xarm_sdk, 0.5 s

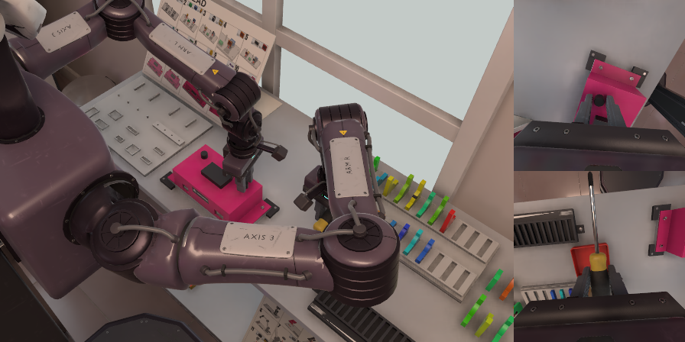R 455 -298 151, 0 0 -100, -1 100 0, 30. L 440 -69 92, 1 0 -100, -96 -26 -1, 24. Base. Camera -76 -599 1038, 46 44 -77, 69 -73 0
right.set_servo_cartesian([455.5, -298.4, 151.0, -180.0, 0.2, -179.7])
right.set_gripper_position(231)
left.set_servo_cartesian([440.3, -68.8, 92.0, -179.6, -0.2, -74.8])
left.set_gripper_position(183)
base.move(0.0, 0.0, 0.0)

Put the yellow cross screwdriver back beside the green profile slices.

right.set_servo_cartesian([517.4, -309.7, 150.5, -179.9, 0.2, -179.7])
right.set_gripper_position(0)
left.set_servo_cartesian([436.6, -44.5, 165.4, -179.6, -0.2, -74.8])
